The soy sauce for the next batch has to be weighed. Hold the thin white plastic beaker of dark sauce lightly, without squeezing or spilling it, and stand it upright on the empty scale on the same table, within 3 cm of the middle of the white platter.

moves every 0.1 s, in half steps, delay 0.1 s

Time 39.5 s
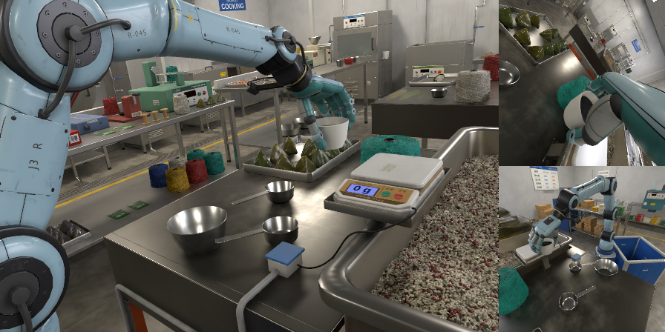C519 R539554461528596493555490583070t518509648i525596650m505598649r485593645l467594630e443491351

R578488441
R580496440
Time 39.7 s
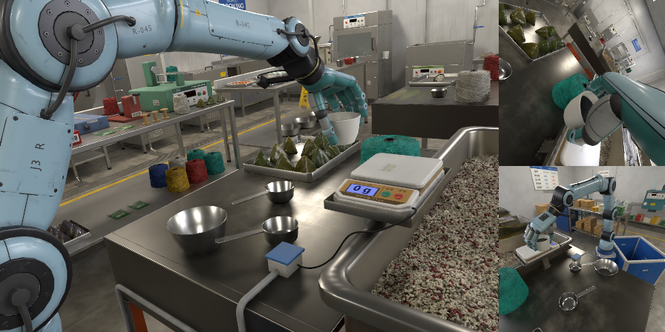C519 R545552457528596493555490583070t518509648i525596650m505598649r485593645l467594630e444491350

R582502442
R582504444
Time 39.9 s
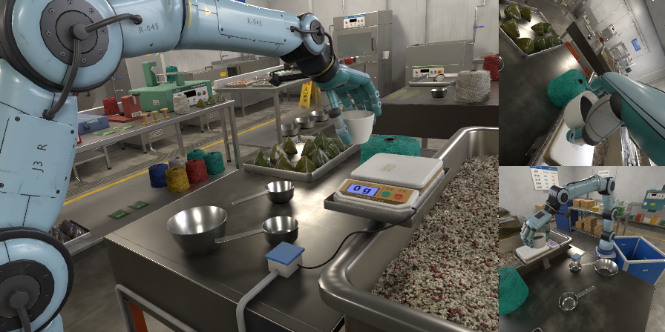C519 R552552452528596493555490583070t518509648i525596650m505598649r485593645l467594630e447492349

R577512449
R568518454
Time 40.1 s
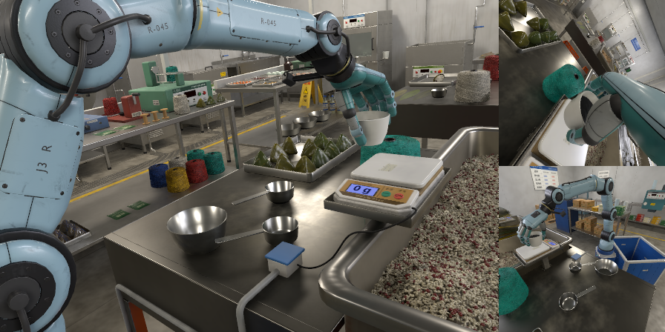C519 R558553448528596493555490583070t518509648i525596650m505598649r485593645l467594630e450492349

R551526464
R533530476
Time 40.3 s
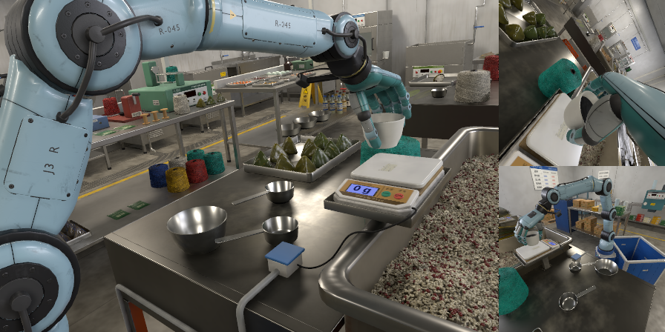C519 R564554444527596493555490583070t518509648i525596650m505598649r485593645l467594630e452493349

R518530486
R509524491
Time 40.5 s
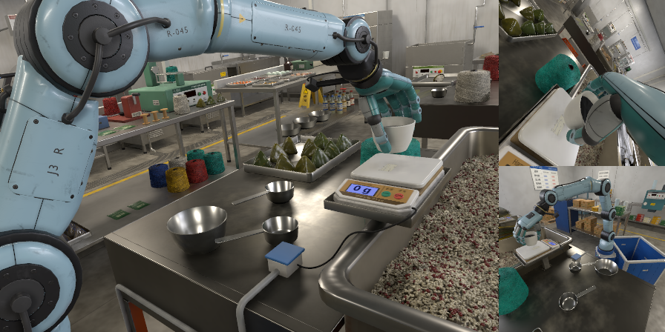C519 R567557442528596493555490583070t518509648i525596650m505598649r485593645l467594630e453494349

hold
hold
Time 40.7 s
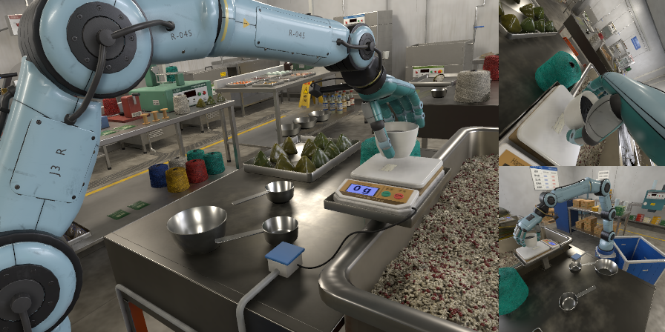C519 R567559442528596493555490583070t518509648i525596650m505598649r485593645l467594630e453494349

R500500498
hold
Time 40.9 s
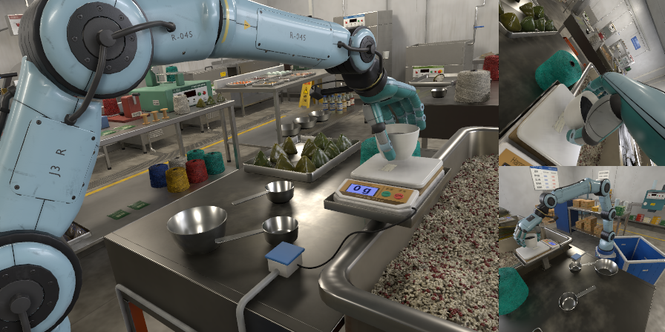C519 R567559441528596493555490583070t518509648i525596650m505598649r485593645l467594630e453494349

hold
hold
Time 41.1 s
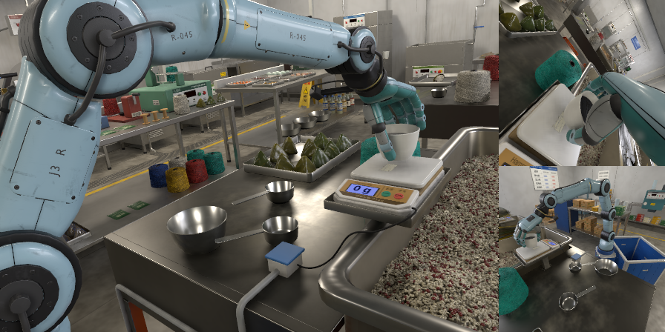C519 R568559441528596493555490583070t518509648i525596650m505598649r485593645l467594630e453494349

hold
hold
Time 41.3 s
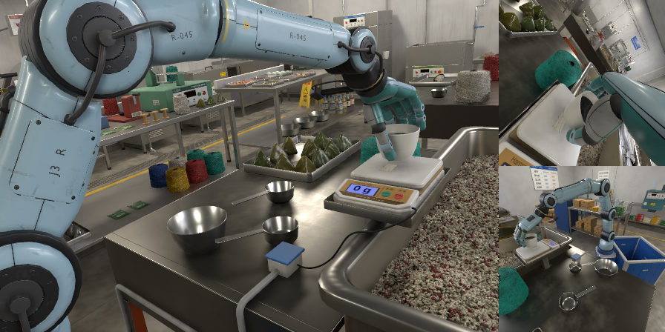C519 R568559441528596493555490583070t518509648i525596650m505598649r485593645l467594630e453494349

hold
hold
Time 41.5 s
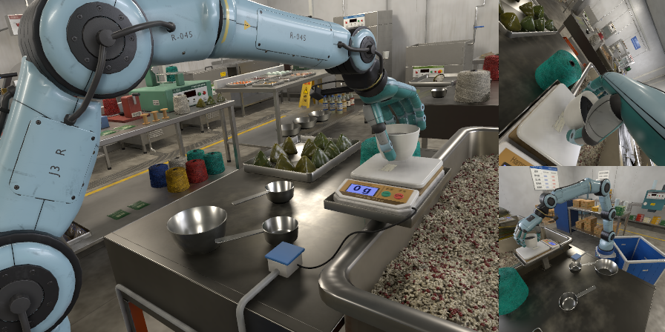C519 R568559441528596493555490583070t518509648i525596650m505598649r485593645l467594630e453494349

hold
hold
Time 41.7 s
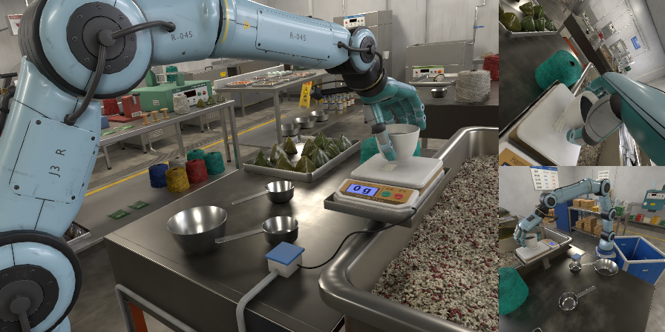C519 R568559441528596493555490583070t518509648i525596650m505598649r485593645l467594630e453494349

hold
hold
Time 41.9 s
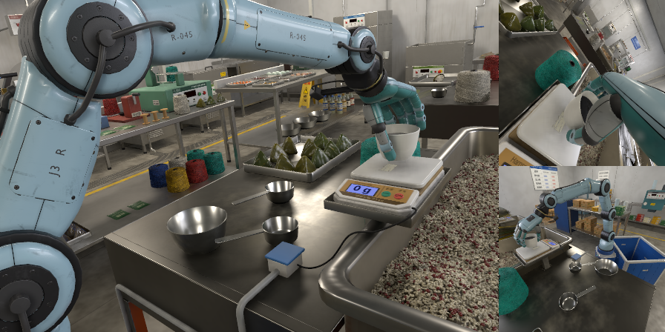C519 R568559441528596493555490583070t518509648i525596650m505598649r485593645l467594630e453494349

hold
hold
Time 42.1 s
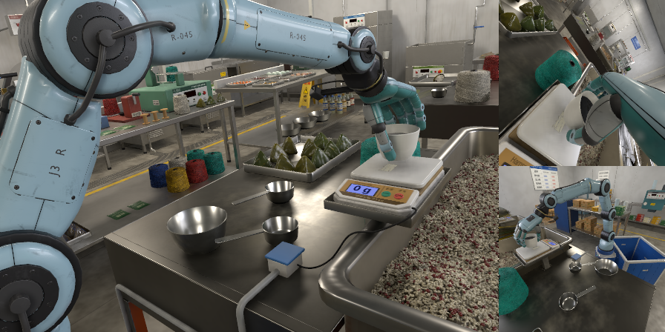C519 R568559441528596493555490583070t518509648i525596650m505598649r485593645l467594630e453494349

R498504500
R498510500
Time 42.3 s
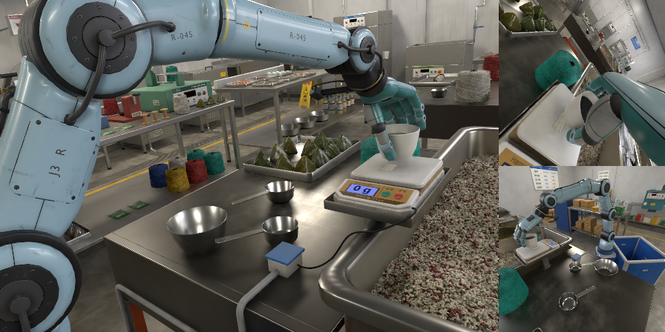C519 R568559441528596493555490583070t518509648i525596650m505598649r485593645l467594630e453494349

R496518498
R496522498
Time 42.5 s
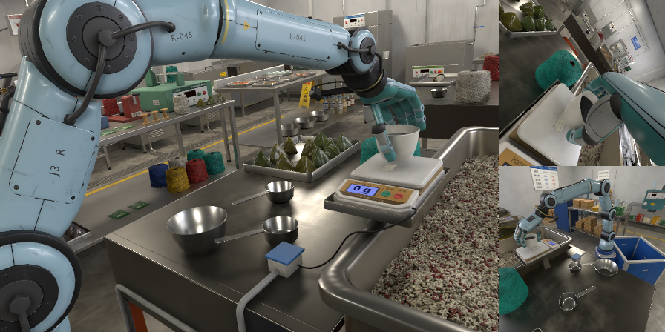C519 R567560441528596493555490583070t518509648i525596650m505598649r485593645l467594630e453494349

R496522498
R498518498
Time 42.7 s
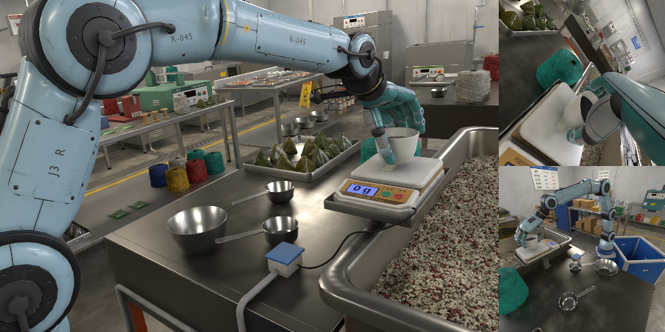C519 R567562441528596493555490583070t518509648i525596650m505598649r485593645l467594630e453494349

R498512498
R498508500
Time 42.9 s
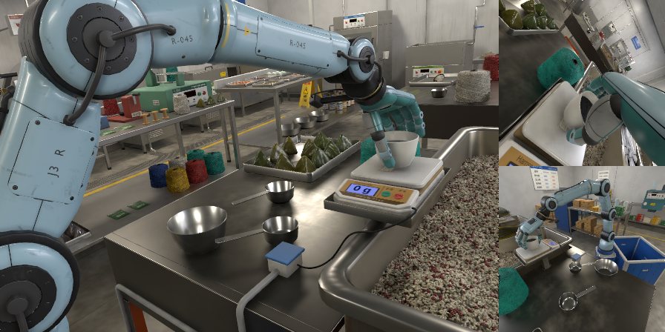C519 R567564441528596493555490583070t518509648i525596650m505598649r485593645l467594630e453494349

hold
hold
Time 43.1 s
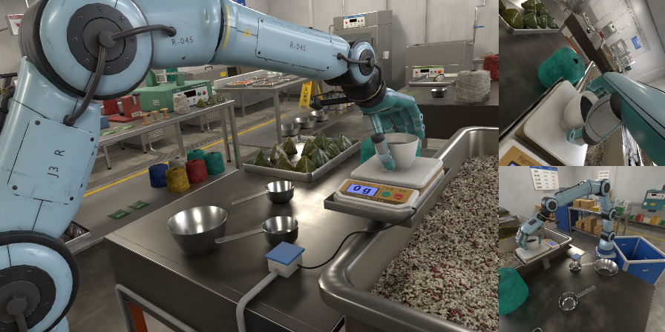C519 R567565441528596493555490583070t518509648i525596650m505598649r485593645l467594630e453494349

hold
hold
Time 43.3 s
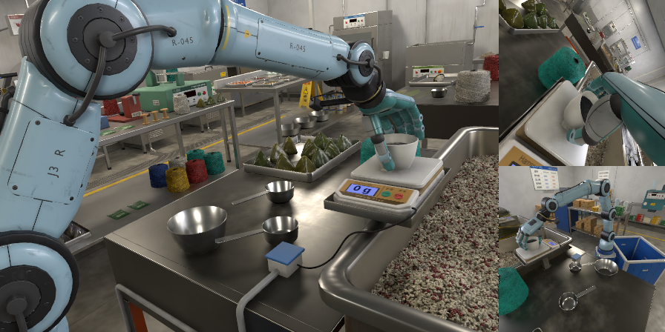C519 R567565441528596493555490583070t518509648i525596650m505598649r485593645l467594630e453494349

hold
hold
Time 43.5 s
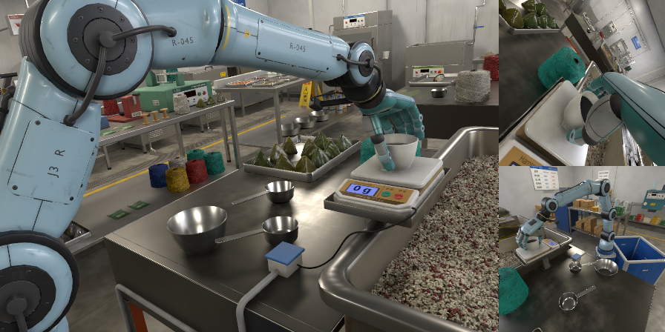C519 R567565441528596493555490583070t518509648i525596650m505598649r485593645l467594630e453494349

hold
R500500500
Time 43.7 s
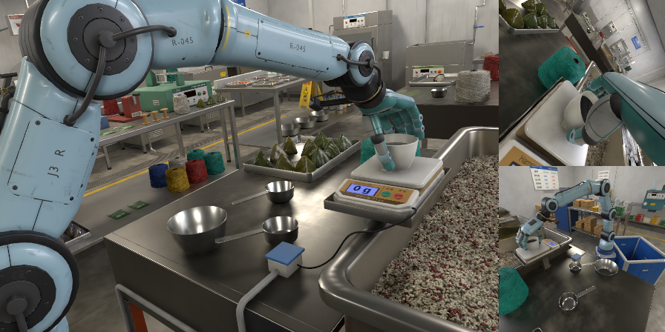C519 R567565441528596493555490583070t518509648i525596650m505598649r485593645l467594630e453494349

R500502500
R500504500
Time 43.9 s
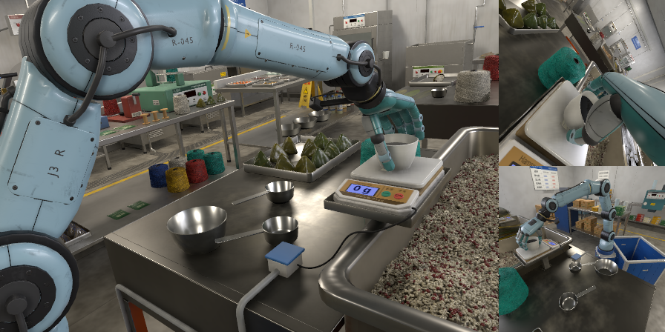C519 R567565441528596493555490583070t518509648i525596650m505598649r485593645l467594630e453494349

R500504498
hold
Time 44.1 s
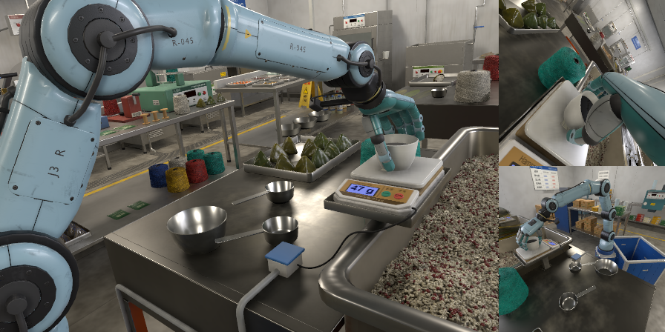C519 R567565441528596493555490583070t518509648i525596650m505598649r485593645l467594630e453494349

hold
Rt500504500i499498499
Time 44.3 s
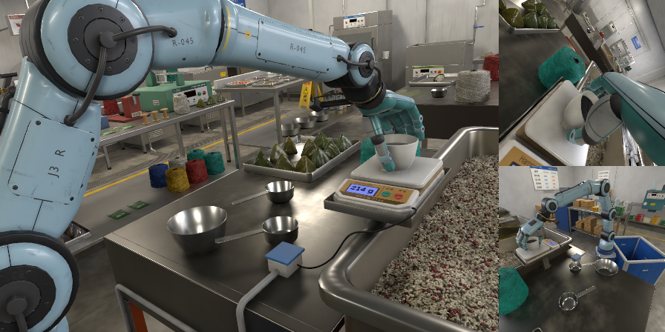C519 R567565441528596493555490583070t518509648i525596650m505598649r485593645l467594630e453494349

R500502500t500501500i500499500m500499500
Rt500499500i500500501m500501500
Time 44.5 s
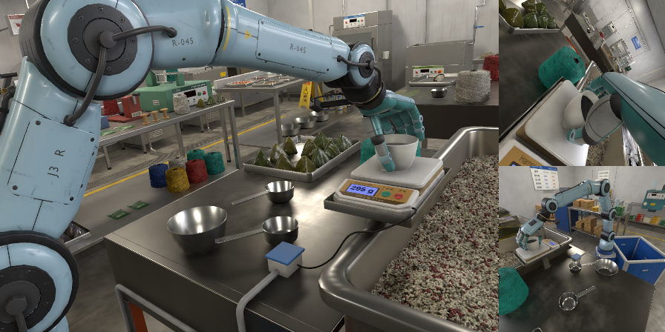C519 R567565441528596493555490583070t518510648i525596649m505598649r485593645l467594630e453494349

Ri500501500r500501500l500501500
Rt500498500i500501500m500502500r500502500l500502500
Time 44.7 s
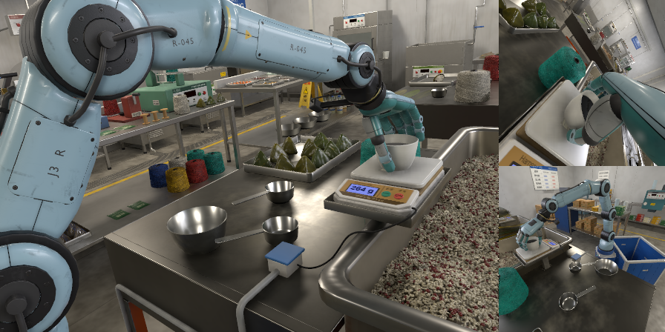C519 R567566441528596493555490583071t518509648i525597650m505599649r485593645l467594630e453494349

hold
Rt500496500i500503500m500503500r500504500l500504500
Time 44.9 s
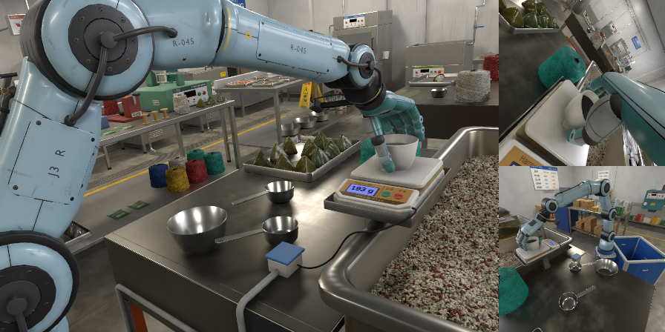C519 R567566441528596493555490583073t518508648i525598650m505600649r485594645l467596630e453494349

Rt500494500i500508500m500508500r500509500l500508500
Rt500491500i500512500m500510500r500515500l500513499
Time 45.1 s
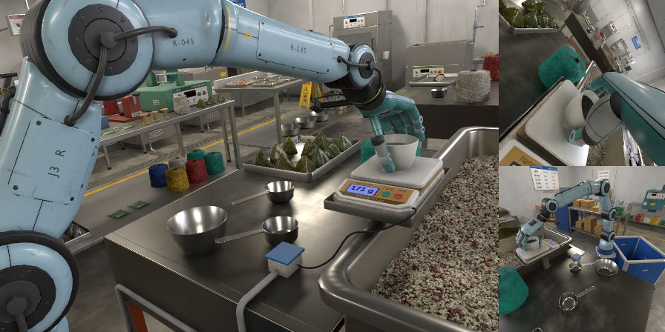C519 R567566441528596493555490583076t518506648i525599650m505601649r485597645l467598630e453494349

Rt500490500i500513500m500511500r500516500l500514497
Rt500490500i500512500m500511500r500514500l500512496
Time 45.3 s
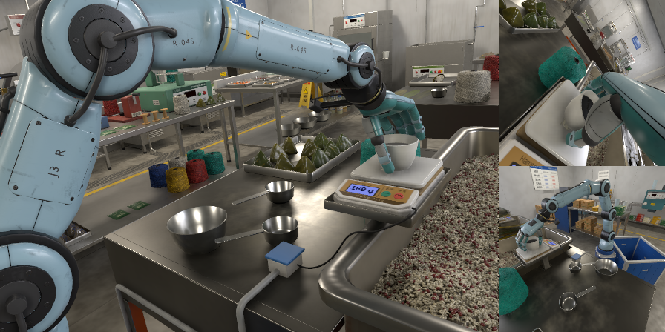C519 R567566441528596493555490583090t518500648i525608650m505609649r485607645l467608629e453494349

Rt500492500i500510500m500510500r500511500l500510496
hold
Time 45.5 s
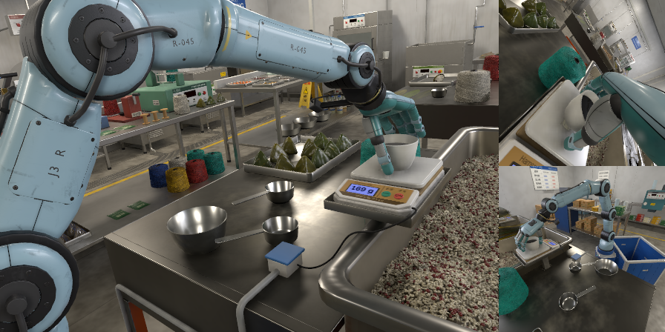C519 R567566441528596493555490583105t518493648i525616650m505616650r485616645l467615627e453494349

Rt500499500
Rt500499500i500502500m500503500r500503500l500504498
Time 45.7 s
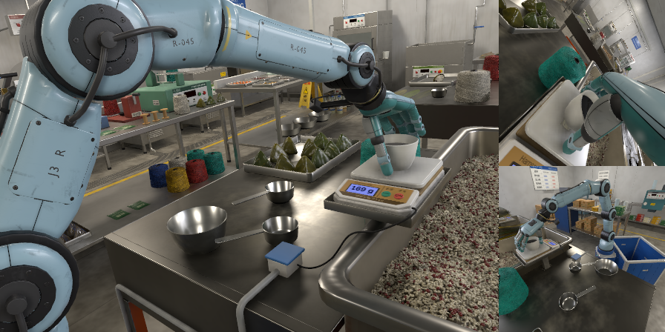C519 R567566441528596493555490583112t518490648i525620650m505620650r485620645l467618625e453494349

R498494498t500498499i500503499m500504499r500504500l500505497
R499486496l500504498
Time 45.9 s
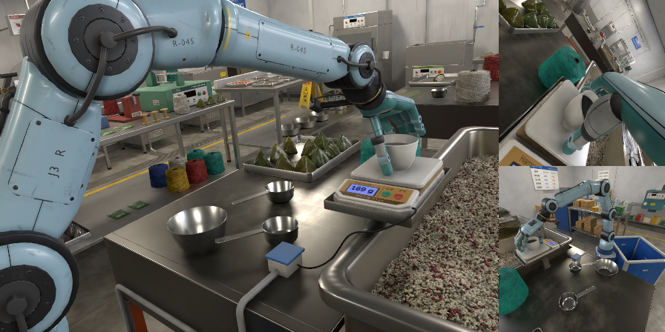C519 R567566441528596493555490583113t518490648i525621650m505621650r485622645l467619624e453494349

R495470495
R492454497t500499500
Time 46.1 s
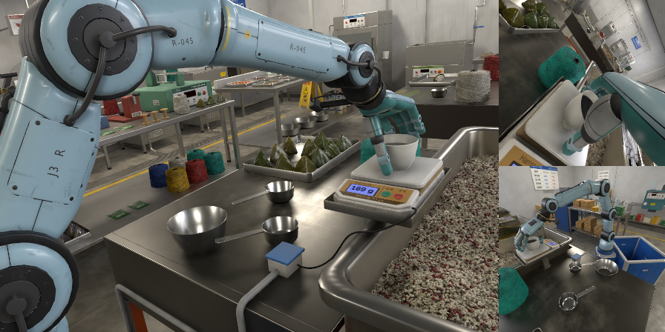C519 R567564441528596493555490583114t518489647i525621649m505624649r485624645l467621624e453494349

R490436499
R490420503
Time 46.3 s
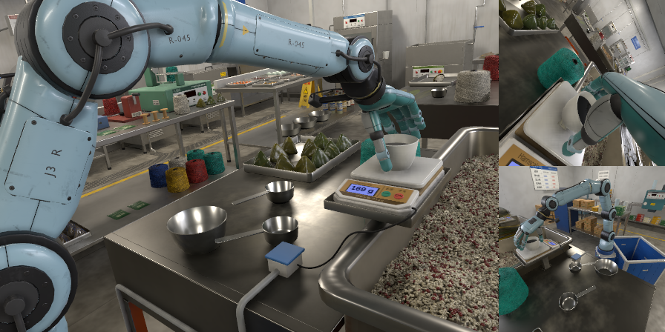C519 R566561440528596493555490583114t518488647i525621649m505624649r485624645l467622623e452493348

R486404500
R480392498
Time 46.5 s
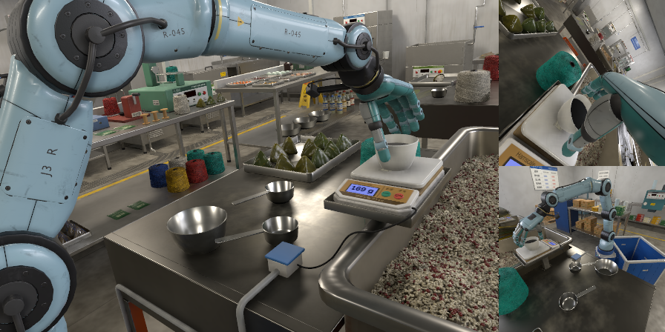C519 R565554440528596493555490583114t518488647i525621649m505624649r485624645l467622623e451492347

R475396489
R472410482
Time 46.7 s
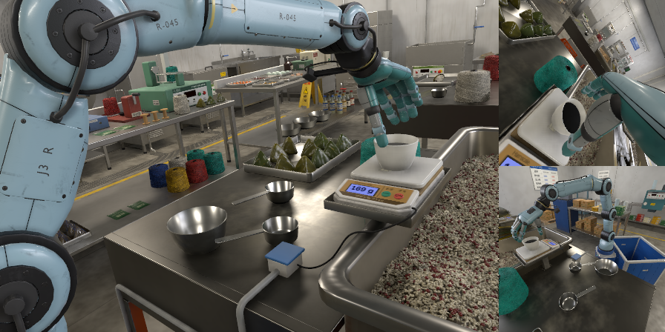C519 R564545440528596493555490583114t518488647i525621649m505624649r485624645l467622623e449491346

R476436481
R482460482
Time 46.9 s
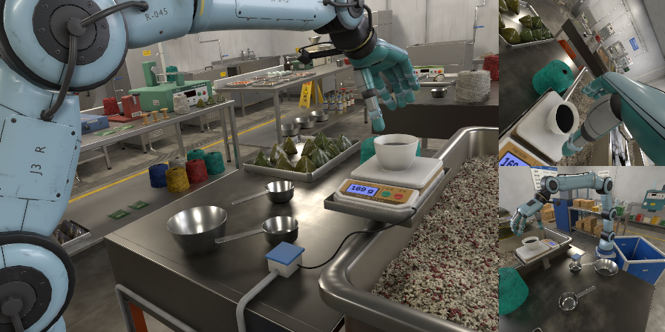C519 R561538439528596493555490583114t518488647i525621649m505624649r485624645l467622623e447490344

R489478489
hold
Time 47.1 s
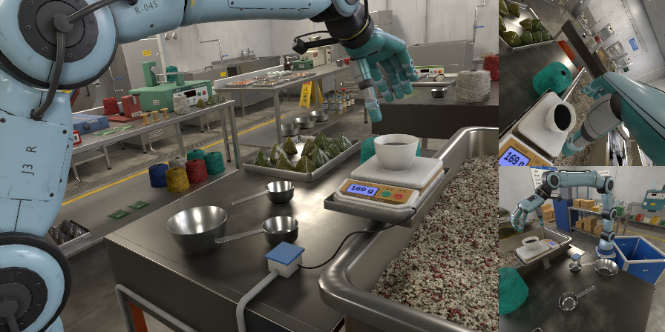C519 R560535437528596493555490583114t518488647i525621649m505624649r485624645l467622623e446490343

hold
R500500498
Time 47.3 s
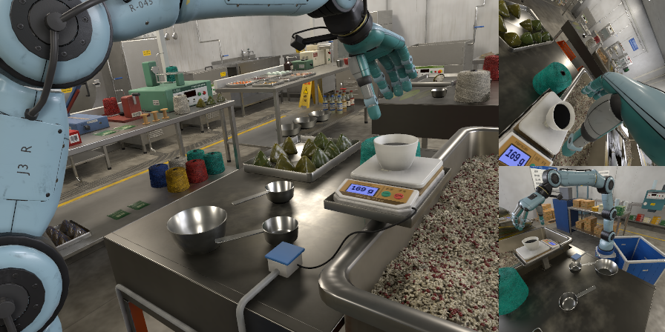C519 R560534437528596493555490583114t518488647i525621649m505624649r485624645l467622623e445489343

hold
hold
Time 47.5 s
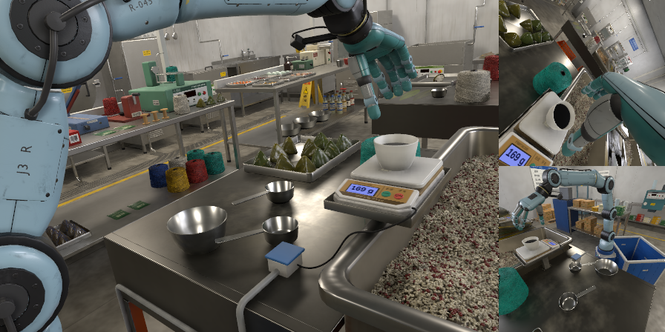C519 R560534437528596493555490583114t518488647i525621649m505624649r485624645l467622623e445489343

hold
hold
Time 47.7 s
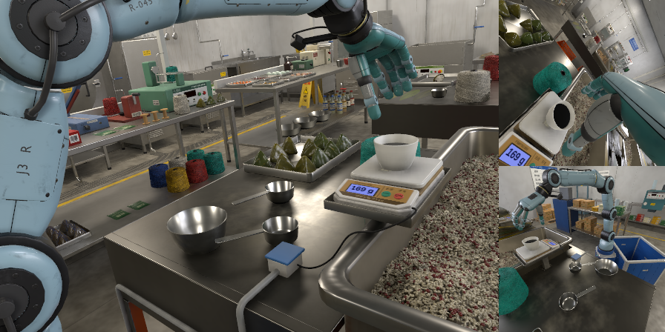C519 R560534437528596493555490583114t518488647i525621649m505624649r485624645l467622623e445489343

hold
hold
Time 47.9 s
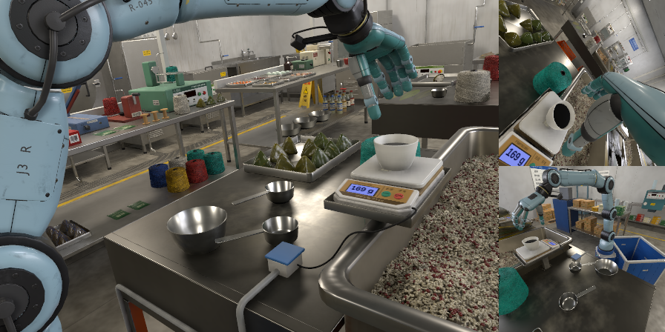C519 R560534437528596493555490583114t518488647i525621649m505624649r485624645l467622623e445489343

hold
hold
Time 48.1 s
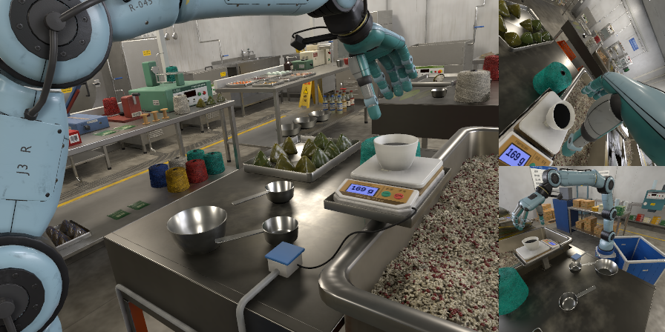C519 R560534437528596493555490583114t518488647i525621649m505624649r485624645l467622623e445489343

hold
hold
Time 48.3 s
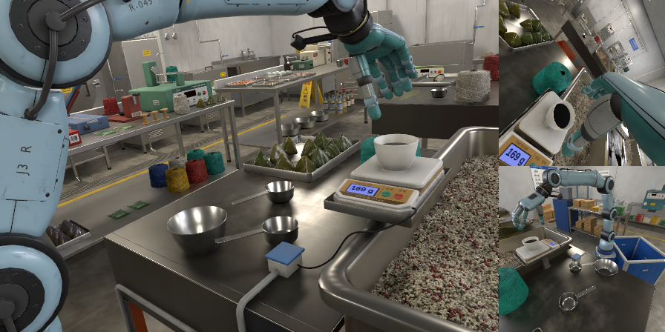C519 R560534437528596493555490583114t518488647i525621649m505624649r485624645l467622623e445489343

hold
hold
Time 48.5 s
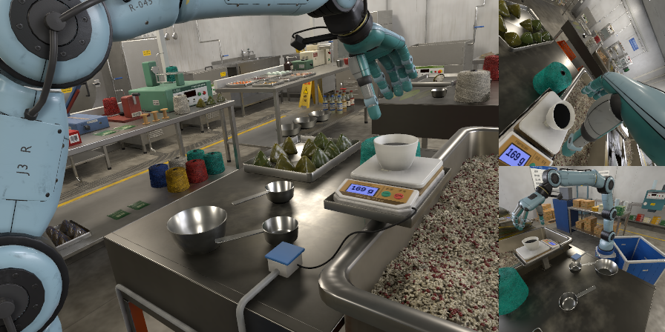C519 R560534437528596493555490583114t518488647i525621649m505624649r485624645l467622623e445489343

hold
hold
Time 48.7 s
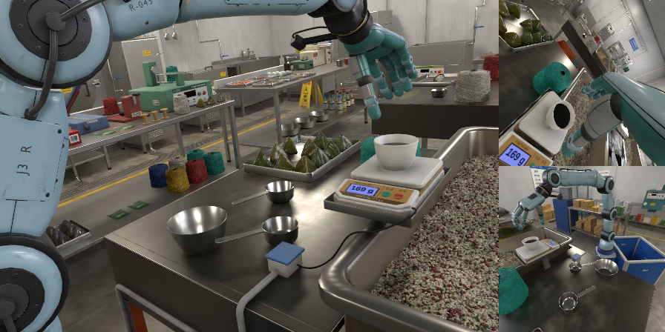C519 R560534437528596493555490583114t518488647i525621649m505624649r485624645l467622623e445489343

hold
hold
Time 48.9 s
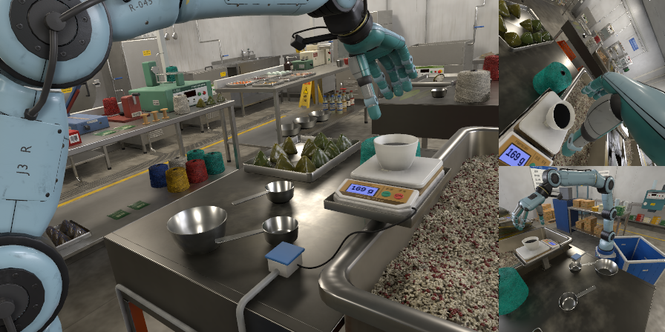C519 R560534437528596493555490583114t518488647i525621649m505624649r485624645l467622623e445489343

done
